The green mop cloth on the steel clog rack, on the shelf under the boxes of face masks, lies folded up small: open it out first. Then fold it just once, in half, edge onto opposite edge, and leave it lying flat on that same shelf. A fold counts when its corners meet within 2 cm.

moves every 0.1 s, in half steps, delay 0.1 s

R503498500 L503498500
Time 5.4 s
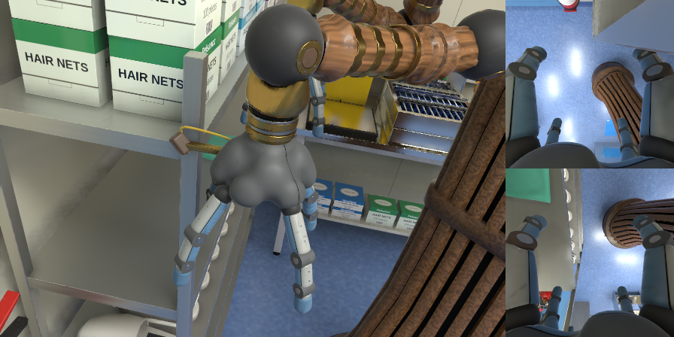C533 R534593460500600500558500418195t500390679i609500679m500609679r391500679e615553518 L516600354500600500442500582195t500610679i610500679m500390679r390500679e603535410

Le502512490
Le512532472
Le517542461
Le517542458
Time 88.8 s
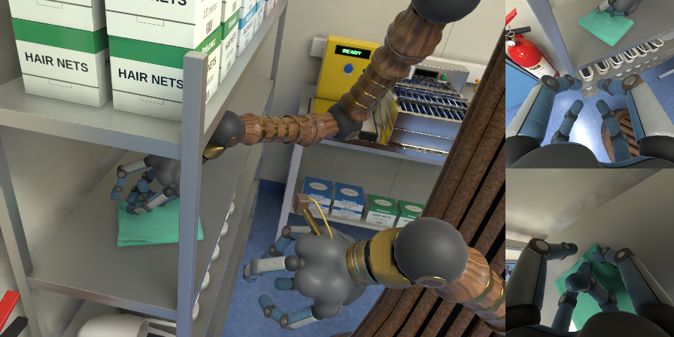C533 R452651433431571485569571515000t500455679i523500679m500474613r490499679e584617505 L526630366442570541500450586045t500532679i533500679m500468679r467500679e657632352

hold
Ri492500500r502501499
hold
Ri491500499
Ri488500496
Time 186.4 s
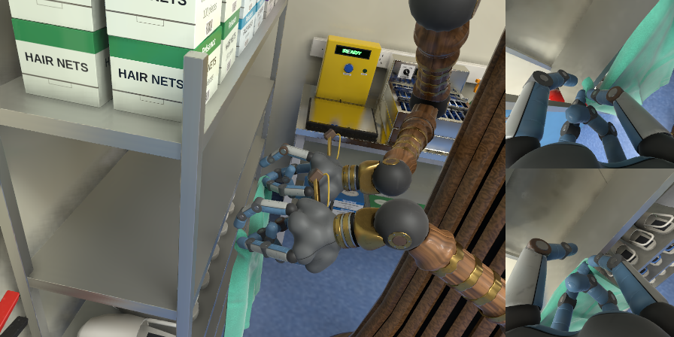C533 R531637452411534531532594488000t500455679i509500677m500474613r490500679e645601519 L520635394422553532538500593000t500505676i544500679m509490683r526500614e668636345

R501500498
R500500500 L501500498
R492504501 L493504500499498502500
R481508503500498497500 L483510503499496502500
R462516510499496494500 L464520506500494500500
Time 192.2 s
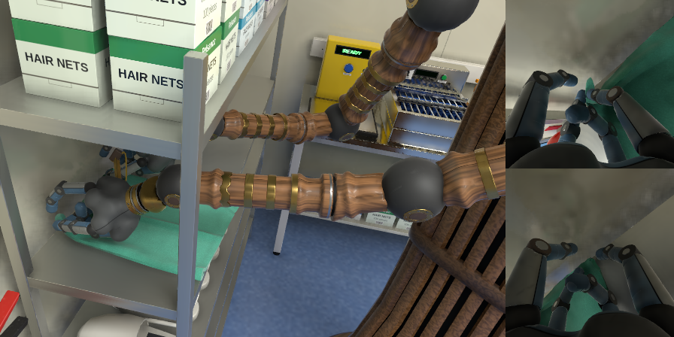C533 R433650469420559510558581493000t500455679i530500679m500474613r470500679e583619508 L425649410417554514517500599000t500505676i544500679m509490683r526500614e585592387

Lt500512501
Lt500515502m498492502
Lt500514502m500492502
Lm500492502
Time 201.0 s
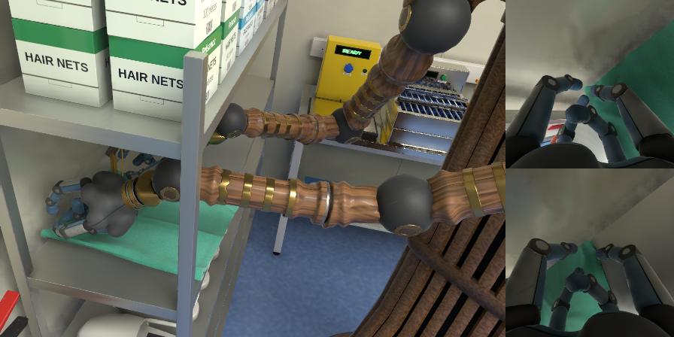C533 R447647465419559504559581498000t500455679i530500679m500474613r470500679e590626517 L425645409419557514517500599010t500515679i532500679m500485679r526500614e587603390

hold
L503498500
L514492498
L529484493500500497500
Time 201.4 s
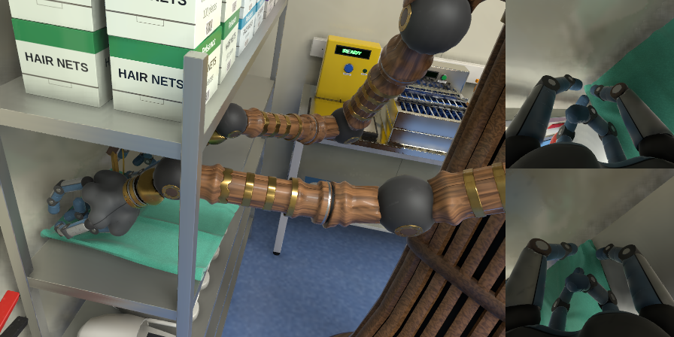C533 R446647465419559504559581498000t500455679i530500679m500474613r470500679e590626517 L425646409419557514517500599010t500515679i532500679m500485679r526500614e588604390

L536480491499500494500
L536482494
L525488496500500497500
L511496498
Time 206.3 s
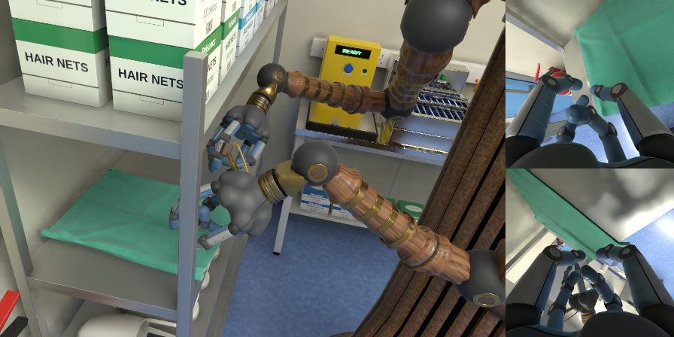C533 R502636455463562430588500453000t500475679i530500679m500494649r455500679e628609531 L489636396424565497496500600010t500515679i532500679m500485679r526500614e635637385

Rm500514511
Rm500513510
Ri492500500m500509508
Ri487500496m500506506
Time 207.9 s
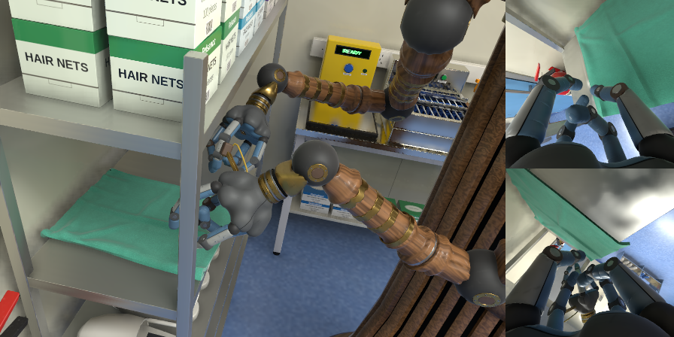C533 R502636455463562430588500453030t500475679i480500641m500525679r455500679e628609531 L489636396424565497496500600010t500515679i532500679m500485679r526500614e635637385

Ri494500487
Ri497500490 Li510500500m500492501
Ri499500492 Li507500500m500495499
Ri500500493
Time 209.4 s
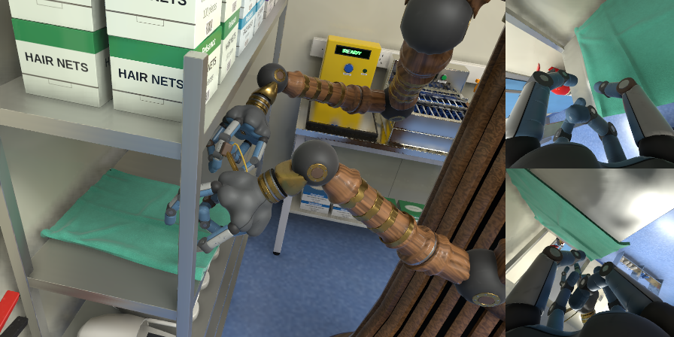C533 R502636455463562430588500453029t500475679i474500613m500525679r455500679e628609531 L489636396424565497496500600030t500525679i544500679m500475679r526500614e634637385

hold
L503508502500504500500
L505520506501508498500
L506532512502514494500
L507542517501520491500
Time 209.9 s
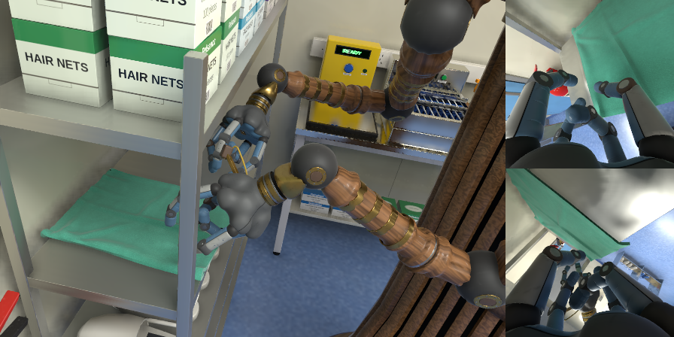C533 R502636455463562430588500453029t500475679i474500613m500525679r455500679e628609531 L489639398425566501501500600030t500525679i544500679m500475679r526500614e635638383

L507542515501524491500
L506536509501522491500
L505530503502514494500
L504524501
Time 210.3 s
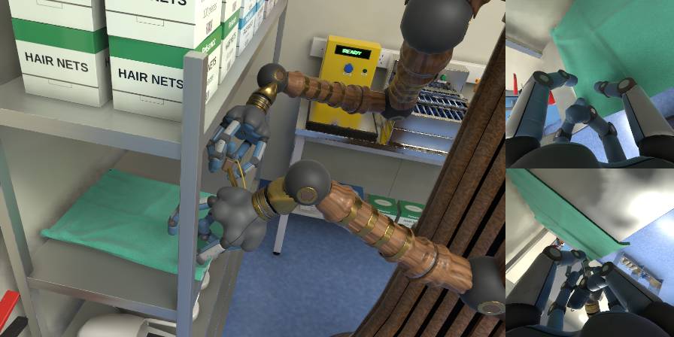C533 R502636455463562430588500453029t500475679i474500613m500525679r455500679e628609531 L490648401430571512516499599030t500525679i544500679m500475679r526500614e635638380

L504518501
L503512502
hold
L501502498
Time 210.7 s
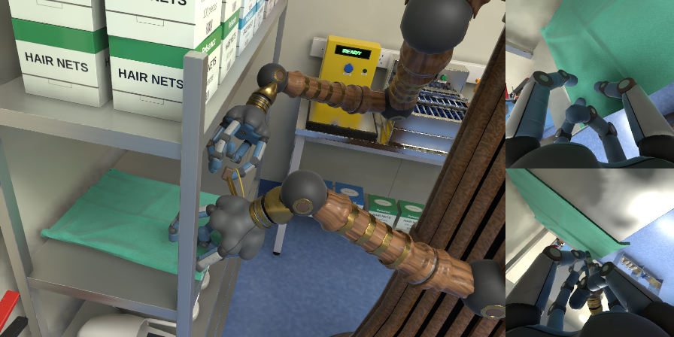C533 R502635455463562430588500453029t500475679i474500613m500525679r455500679e628609531 L490652401431571514517498598030t500524679i544500679m501475679r526500614e636639379

Lm498500501
Lt500500499m497499501
hold
Lt500499499m496498501
Lm495497501
Lt500500501m494496502
Lt500501501m493495502
L503502500506500499500m493494502
L504504498508500499500m493493502
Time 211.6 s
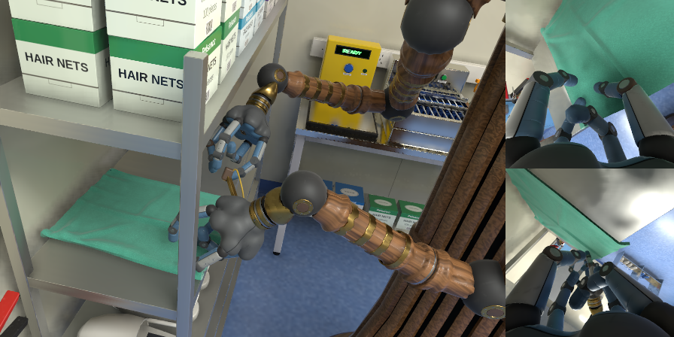C533 R502635455463562430588500453029t500475679i474500613m500525679r455500679e628609531 L490652401430570514518498598029t500525679i544500679m500476679r526500614e636639379

L502504497m492493502
Lm492494502
Lm491495503
Lm491495503
Lt500490501m494495502
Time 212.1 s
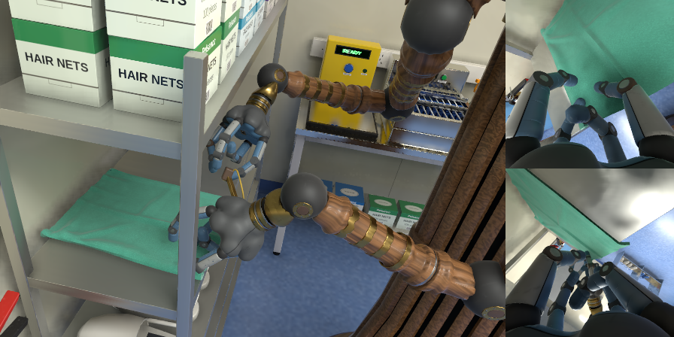C533 R502635455463562430588500453029t500475679i474500613m500525679r455500679e628609531 L490652401431570516518495598030t500525679i544500679m500475679r526500614e636639379

Lt500488500m498508500
Lt500487499
Lt500485495
Lm497505500
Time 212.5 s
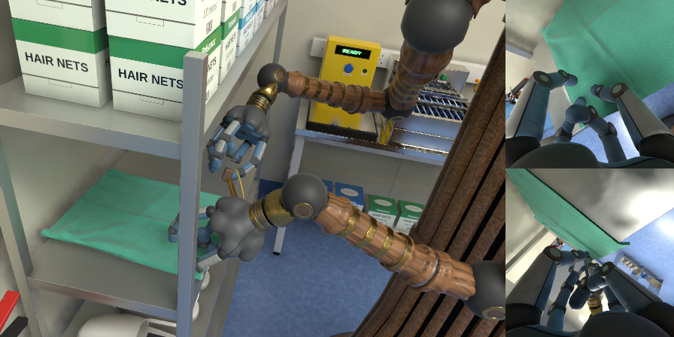C533 R502635455463562430588500453029t500475679i474500613m500525679r455500679e627609531 L490652401431570516517495598012t500512679i544500679m502481679r526500614e636639379

Lt500493497m497504500
L503502502501500498500m497504500
Lm497504500
Lm497504499
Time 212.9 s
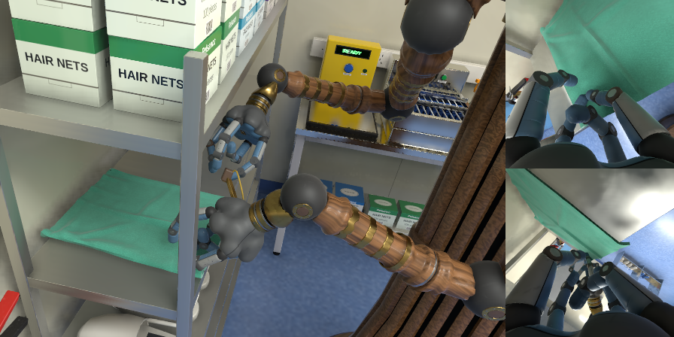C533 R502636455463562430588500453029t500475679i474500613m500525679r455500679e628609531 L490652401431571516517495598000t500503675i544500679m503485679r526500614e636639379

Lm497505499
Lm497505499
Lm497505499
Lm498505499
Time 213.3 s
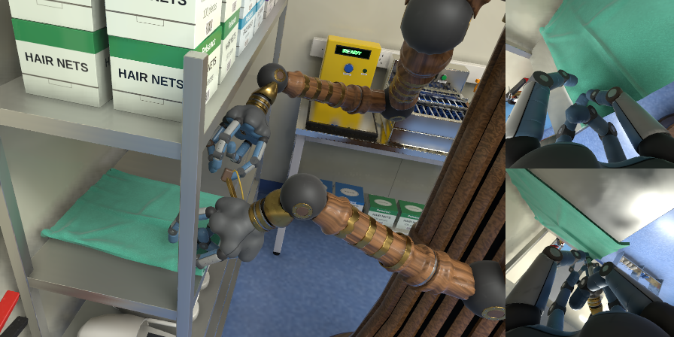C533 R502635455463562430588500453029t500475679i474500613m500525679r455500679e628609531 L490652401431571516517495598000t500504676i544500679m503488679r526500614e636639379

Lt500511503m499492501
Lt500511501
Lt500512500m498492501
Lt500512500m498492501
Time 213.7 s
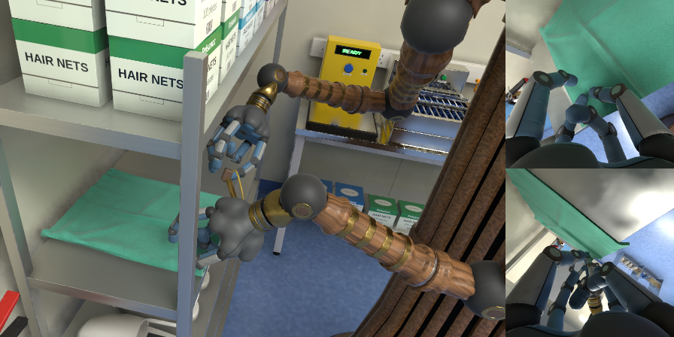C533 R502636455463562430588500453029t500475679i474500613m500525679r455500679e628609531 L490653402431571516517495598010t500514677i544500679m504484679r526500614e636639379

Lt500513500m497492501
Lt500513502m497492500
Lt500507502m496492500
Lt500502502m496490501
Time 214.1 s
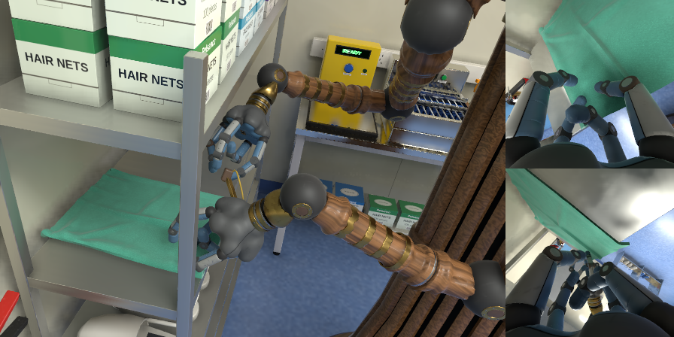C533 R502635455463562430588500453029t500475679i474500613m500525679r455500679e628609531 L490653401431571516517495598030t500528678i544500679m503479677r526500614e636639379

Lt500498502m497487504
Lt500496501m498486506
Lt500494500m499493504
Lt500495499m499500503
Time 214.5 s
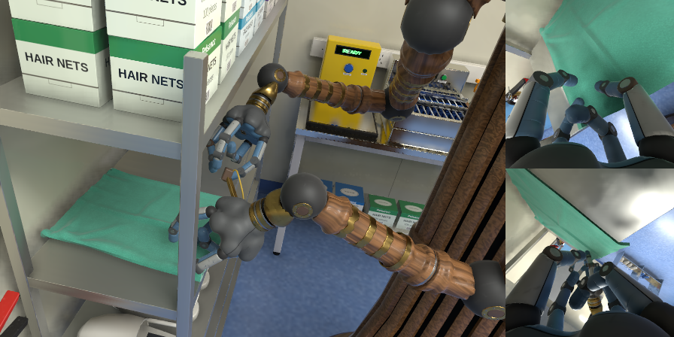C533 R502635455463562430588500453029t500475679i474500613m500525679r455500679e628609531 L490652402431571516517495598034t500525679i544500679m504472680r526500614e636639379

Lt500501500m498506501
Lt500504500m497508500
Lm495509499
Lt500504500m494507498
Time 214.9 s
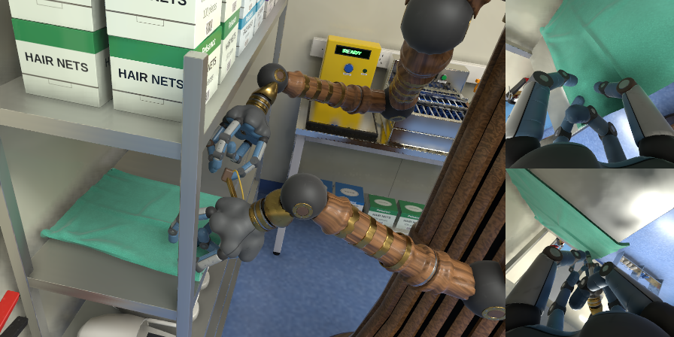C533 R502635455463562430588500453029t500475679i474500613m500525679r455500679e628609531 L490652401431571516517495598027t500525679i544500679m504479680r526500614e636639379

Lt500505500m493503499
L502500501494500501500m492497499
L502500501486500502500m493492500
L503500502486500502500t500499500m494492500
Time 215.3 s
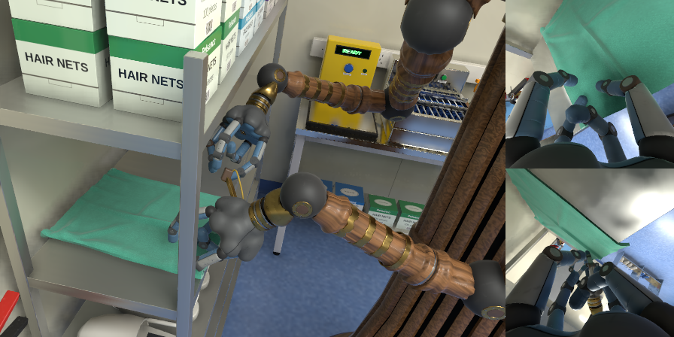C533 R502636455463562430588500453029t500475679i474500613m500525679r455500679e628609531 L490652401430571513517500598029t500529678i544500679m500481678r526500614e636639379

Lt500496500m499490502
Lt500493500m504488504
Lt500492500m509488505
Lt500493499m512494503
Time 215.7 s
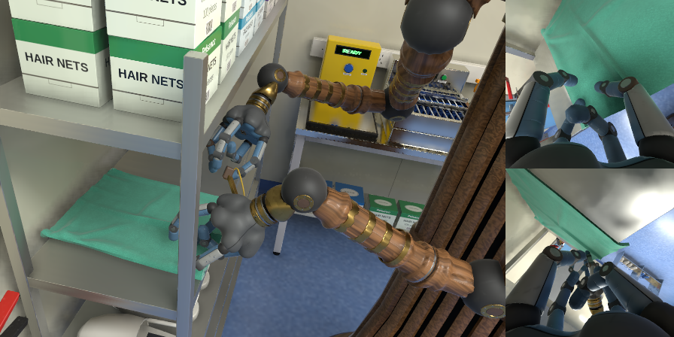C533 R502635455463562430588500453029t500475679i474500613m500525679r455500679e628609531 L490652402430570511517502598034t500525678i544500679m500470680r526500614e636639380

Lt500498500m504504500
Lt500505500m498508498
Lt500511501m495508498
Lt500516501m496505498
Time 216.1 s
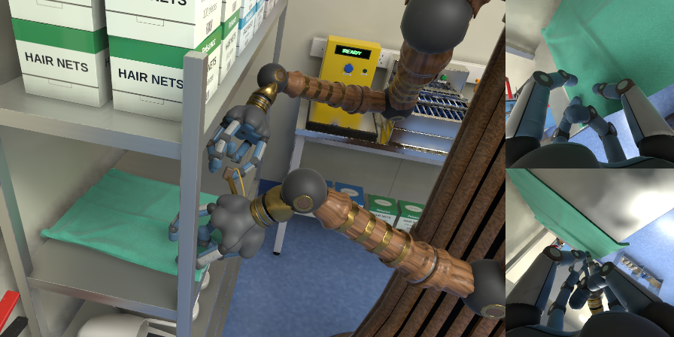C533 R502635455463562430588500453029t500475679i474500613m500525679r455500679e628609531 L490652401430570511517502598031t500523677i544500679m505473681r526500614e636639380

L503498500501500498500t500518503
L503492500503500500500t500516504
R503498500 L503492500503500500500t500506504m500501500
Lt500493501m499500500
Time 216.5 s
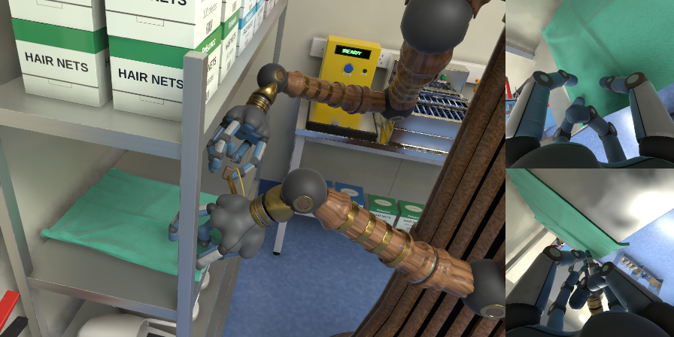C533 R502636455463562430588500453029t500475679i474500613m500525679r455500679e628609531 L490652401430571512517501598046t500540680i544500679m503475680r526500614e636639380

Lt500488499m498499500
L503496500t500490498
Lt500494498m498498499
Lt500497499
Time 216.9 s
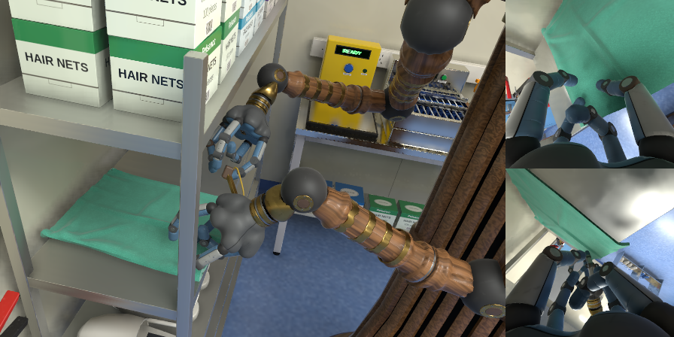C533 R502635455463562430588500453029t500475679i474500613m500525679r455500679e628609531 L490651401430571512517501599035t500528679i544500679m501474679r526500614e635639380

hold
L503502500
L503504500
L503504500
L503504500
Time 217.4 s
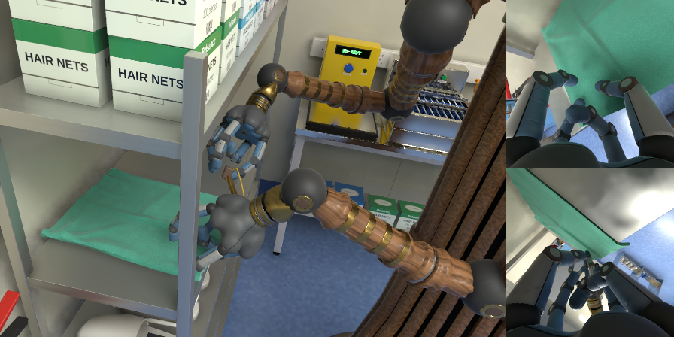C533 R502635455463562430588500453029t500475679i474500613m500525679r455500679e628609531 L490652401430571512517501599035t500527679i544500679m500473679r526500614e636639380

hold
Lt500499500
hold
Lt500499499
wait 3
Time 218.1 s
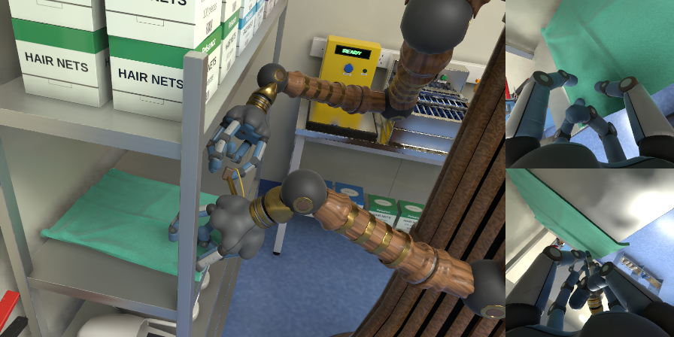C533 R502635455463562430588500453029t500475679i474500613m500525679r455500679e628609531 L490652401430571512517500599033t500526678i544500679m501473678r526500614e636639379

Lt500490502m499508500
hold
hold
hold
hold
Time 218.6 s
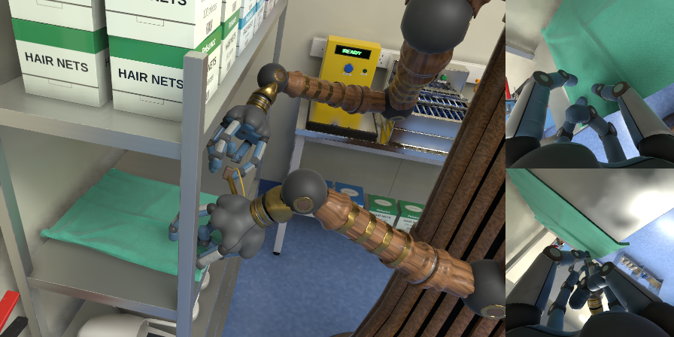C533 R502635455463562430588500453029t500475679i474500613m500525679r455500679e628609531 L490652402430571512517500598018t500517680i544500679m500480679r526500614e636639379

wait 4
L502498497
L502490497
L501476498t500498500e494494515
L500464500500500503500
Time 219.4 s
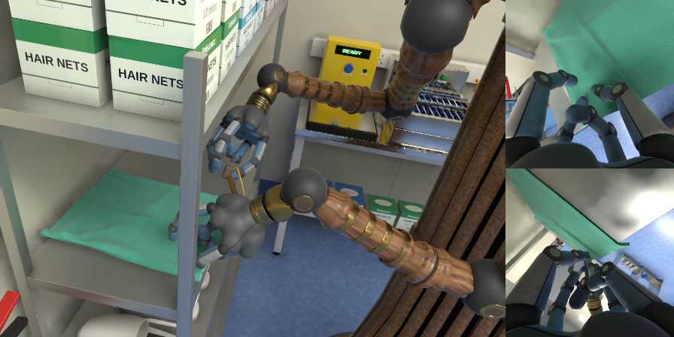C533 R502635455463562430588500453029t500475679i474500613m500525679r455500679e627609531 L490650401430571512517500598015t500516680i544500679m500481678r526500614e635639381

L502460501t500499500
L501464498
L501472498502500501500
L503484500
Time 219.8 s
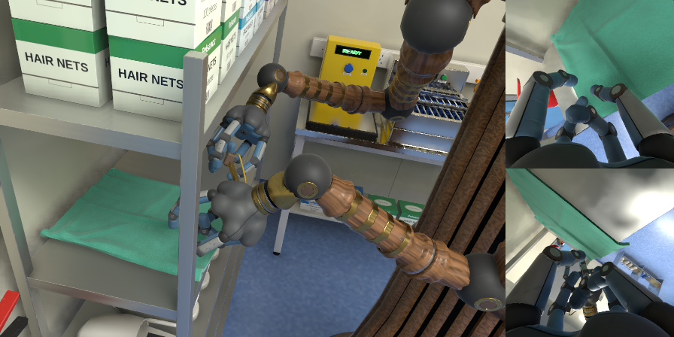C533 R502635455463562430588500453029t500475679i474500613m500525679r455500679e628609531 L489642401429570513517500598014t500515680i544500679m500481678r526500614e633637383

hold
hold
L503498500
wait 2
Lt500510499m500494500
Lt500511499m500492500
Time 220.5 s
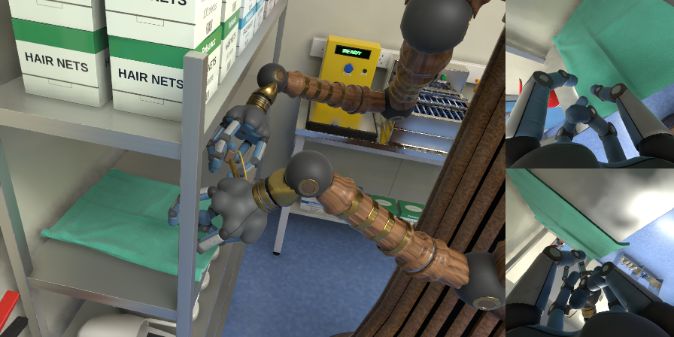C533 R502635455463562430588500453029t500475679i474500613m500525679r455500679e628609531 L490641401429570513517500598016t500516680i544500679m500481678r526500614e633637383

Lt500511499
hold
hold
hold
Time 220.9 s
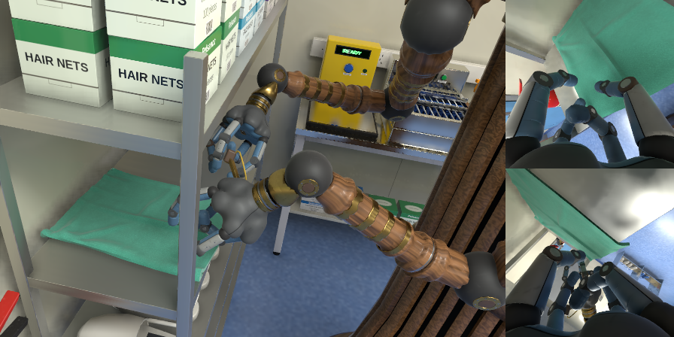C533 R502635455463562430588500453029t500475679i474500613m500525679r455500679e628609531 L490642401429570513517500598034t500527679i544500679m500473679r526500614e633637383

hold
Lm500499500
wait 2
L503512500
L504526498
L506536499498500499500
L506538499500500497500
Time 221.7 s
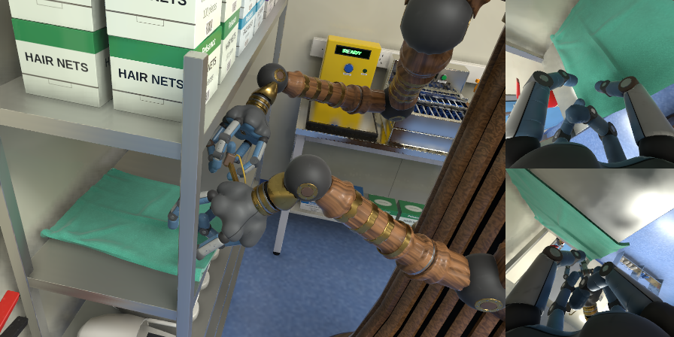C533 R502635455463562430588500453029t500475679i474500613m500525679r455500679e628609531 L490645401429570513517500598035t500527679i545500679m500473679r526500614e634638382

L504530501
L503520500
L503510500
L503504500
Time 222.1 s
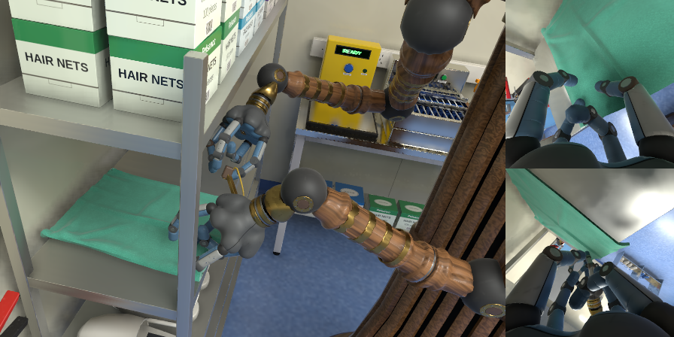C533 R502635455463562430588500453029t500475679i474500613m500525679r455500679e628609531 L490652401430571512517500599035t500527679i545500679m500473678r526500614e636639380

Lm500500501
Lt500499500
hold
Lm499500501
Lt500499500m498499501
hold
Lt500490501m498508500
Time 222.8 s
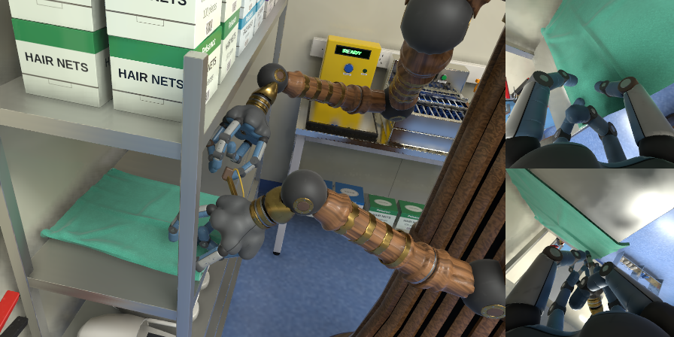C533 R502635455463562430588500453029t500475679i474500613m500525679r455500679e628609531 L490652401430570512517500599033t500526679i545500679m501473679r526500614e636639380

hold
Lt500492502
Lt500500502m498501501
Lt500504503m499496503
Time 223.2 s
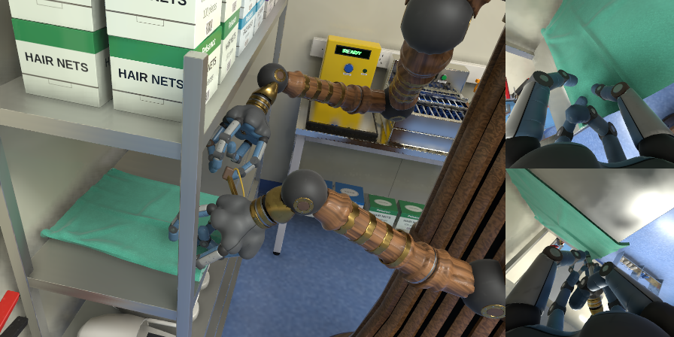C533 R502635455463562430588500453029t500475679i474500613m500525679r455500679e628609531 L490652402430570513517499598018t500517681i545500679m500480680r526500614e636639380

Lt500499500m499504500
Lt500499499m498506499
L501504498t500498499m498508498
Lm498504499
Lm498501501
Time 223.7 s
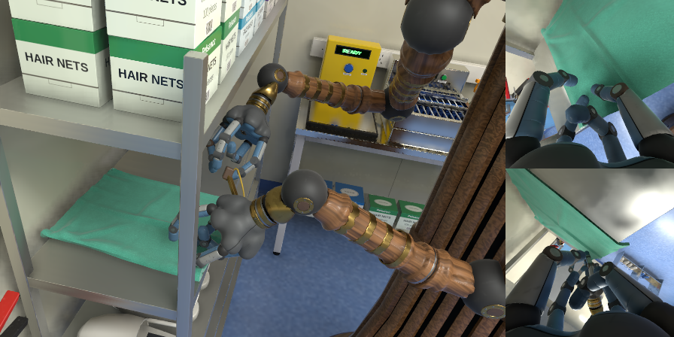C533 R502635455463562430588500453029t500475679i474500613m500525679r455500679e628609531 L490652402430570513517499598011t500516680i545500679m500486679r526500614e636639380

Lt500501501m499499502
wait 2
Lt500484493m500511493
Lt500477488m500514492
Lt500480490m500512493
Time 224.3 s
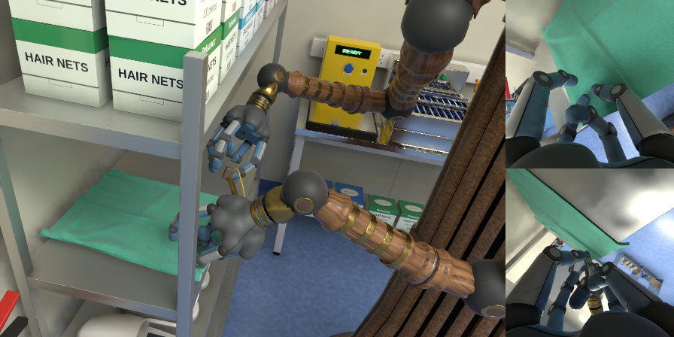C533 R502635455463562430588500453029t500475679i474500613m500525679r455500679e628609531 L490652401430571513517500598000t500509678i545500679m500491678r526500614e636639380

Lt500486492m500509495
hold
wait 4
L504500498
L506502499
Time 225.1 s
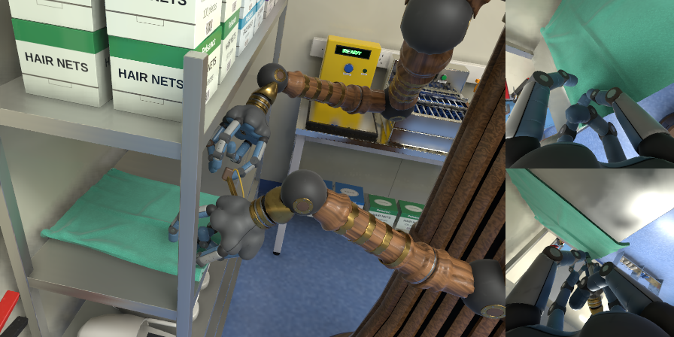C533 R502635455463562430588500453029t500475679i474500613m500525679r455500679e628609531 L490652401430571512517500598000t500505677i545500679m500491678r526500614e636639380

L511502498
L518500498
L525500496
L528502495
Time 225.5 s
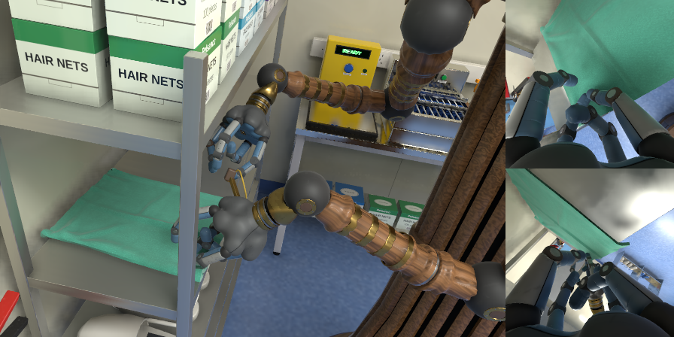C533 R502635455463562430588500453029t500475679i474500613m500525679r455500679e628609531 L492652401430571512517500599000t500505677i545500679m501490678r526500614e638640377

L527500497
L521500498
L511500498
hold
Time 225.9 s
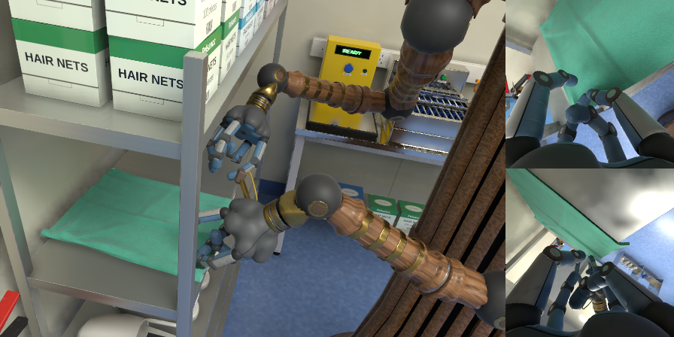C533 R502635455463562430588500453029t500475679i474500613m500525679r455500679e628609531 L497652400430571512517500599000t500505677i545500679m501490678r526500614e641642375

L503500500
hold
hold
L494494501
L483486503
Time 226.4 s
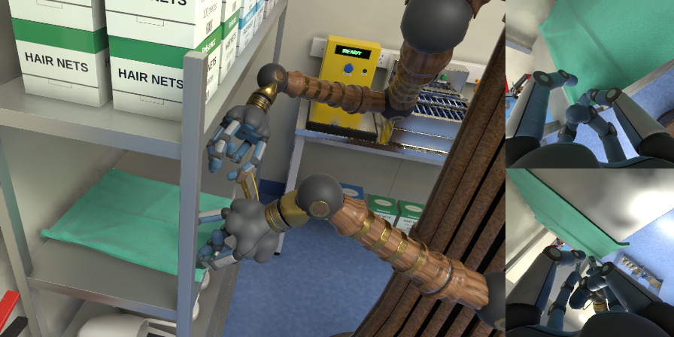C533 R502635455463562430588500453029t500475679i474500613m500525679r455500679e628609531 L496652400430571512517500598000t500505677i545500679m500490678r526500614e641641375

L468488507
L460494509
L471500507
L487506501
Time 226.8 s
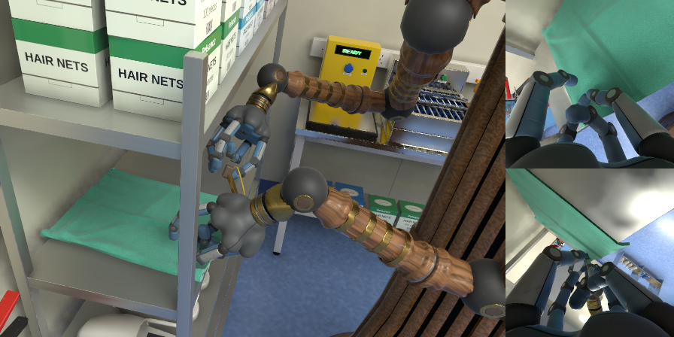C533 R502636455463562430588500453029t500475679i474500613m500525679r455500679e628609531 L489651402431571512517500598000t500504677i545500679m500490678r526500614e634638381

L498510499
L503510500
hold
hold
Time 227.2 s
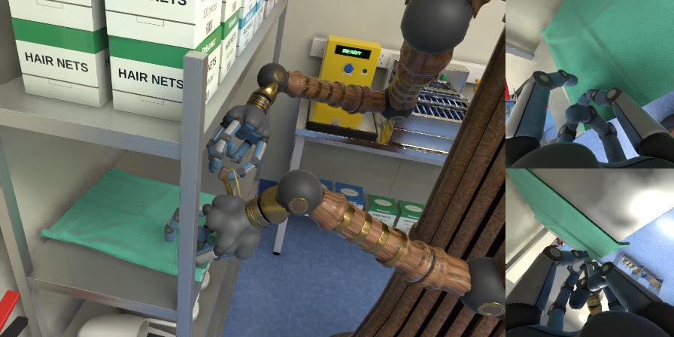C533 R502635455463562430588500453030t500475679i474500613m500525679r455500679e628609531 L488652401430570512517500599000t500504677i545500679m501490678r526500614e634638380

hold
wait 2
L508506499
L514506498
L519504497
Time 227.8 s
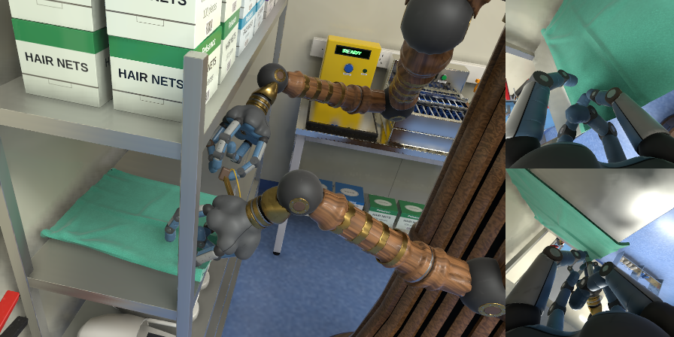C533 R502635455463562430588500453030t500475679i474500613m500525679r455500679e628609531 L489652401430570512517500599000t500504676i545500679m501490678r526500614e635639379

L525504496
L526504494
L526504494
L521504495
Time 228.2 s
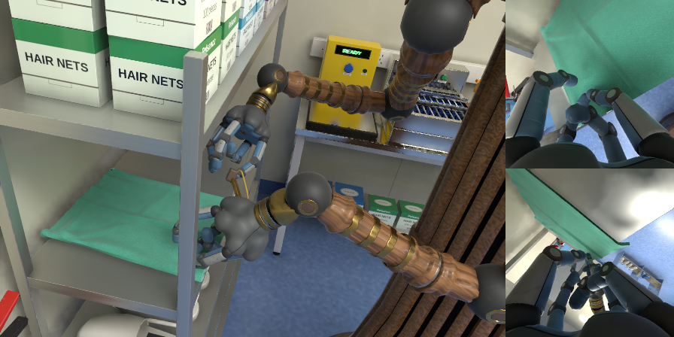C533 R502635455463562430588500453030t500475679i474500613m500525679r455500679e627609531 L493652401430570512517500598000t500504677i545500679m501490678r526500614e639641377

L514504498
L508504499
hold
hold
